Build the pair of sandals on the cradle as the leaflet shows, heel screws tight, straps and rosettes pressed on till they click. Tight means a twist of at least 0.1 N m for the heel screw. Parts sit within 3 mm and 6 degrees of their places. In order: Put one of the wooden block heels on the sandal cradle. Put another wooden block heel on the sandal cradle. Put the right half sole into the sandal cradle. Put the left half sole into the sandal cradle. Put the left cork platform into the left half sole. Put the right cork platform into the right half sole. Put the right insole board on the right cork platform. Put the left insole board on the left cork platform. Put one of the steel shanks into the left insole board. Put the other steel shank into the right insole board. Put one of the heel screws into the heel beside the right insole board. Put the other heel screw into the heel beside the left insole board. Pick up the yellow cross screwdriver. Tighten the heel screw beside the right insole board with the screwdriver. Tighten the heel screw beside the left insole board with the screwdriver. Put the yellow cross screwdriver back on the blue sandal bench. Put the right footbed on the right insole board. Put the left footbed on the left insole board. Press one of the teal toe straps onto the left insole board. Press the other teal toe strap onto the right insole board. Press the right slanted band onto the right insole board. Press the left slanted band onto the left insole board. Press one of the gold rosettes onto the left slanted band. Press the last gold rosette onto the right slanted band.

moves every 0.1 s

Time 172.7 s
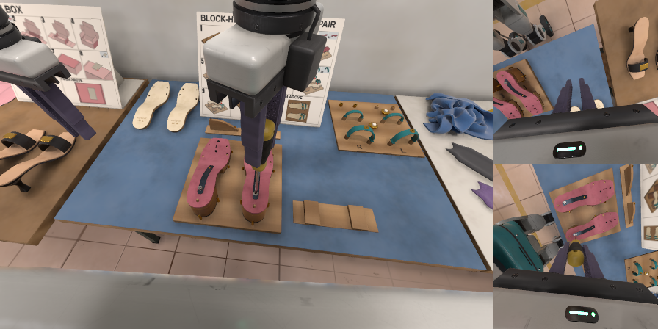C555 R509561298497600502554500584032e582506298 L415578321499600500404499528019e374522263 E503555

R500501500
R500502500
R500502500
hold
hold
R500500500
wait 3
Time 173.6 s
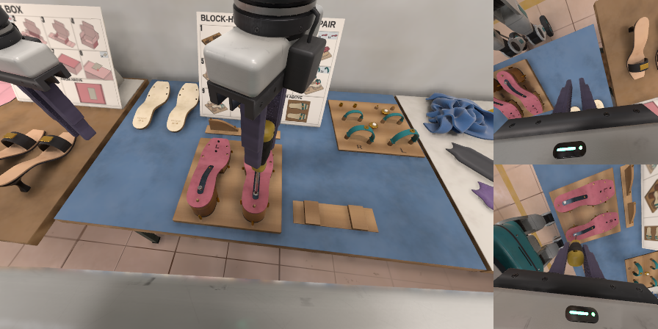C555 R509562298497600502554500584032e582506298 L415578321499600500404499528019e374522263 E503555

hold
hold
R500501500
hold
R500502500
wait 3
R499502501
hold
hold
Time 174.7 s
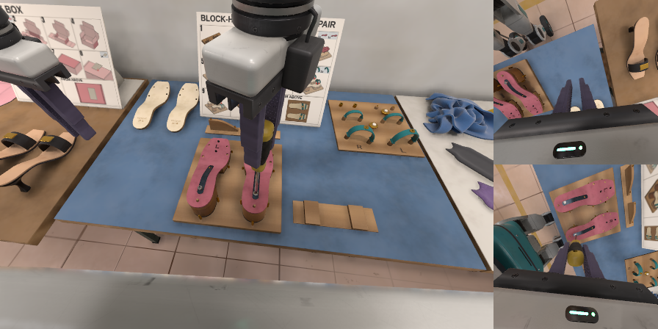C555 R509562298498600502554500584032e582506298 L415578321499600500404499528019e374522263 E503555

R500501500
hold
R501502500
hold
hold
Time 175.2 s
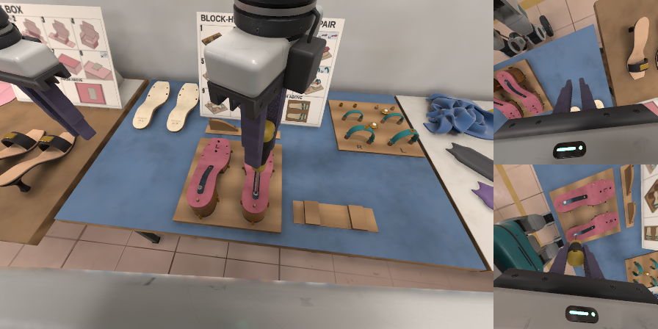C555 R509562298497600502554500584032e582506298 L415578321499600500404499528019e374522263 E503555

R501501500
hold
R500502500
hold
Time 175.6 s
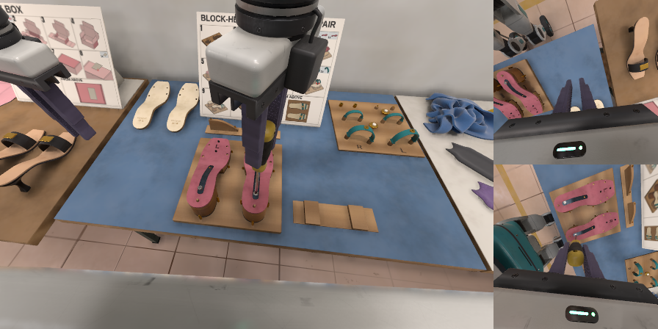C555 R509562298497600502554500584032e583507298 L415578321499600500404499528019e374522263 E503555

hold
hold
R500501501
hold
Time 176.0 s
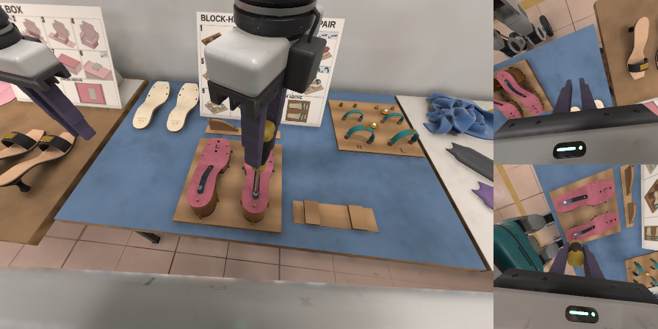C555 R509562298497600502554500584032e582506298 L415578321499600500404499528019e374522263 E503555

R500502501
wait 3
R500501500
hold
hold
R500502500
R499502499
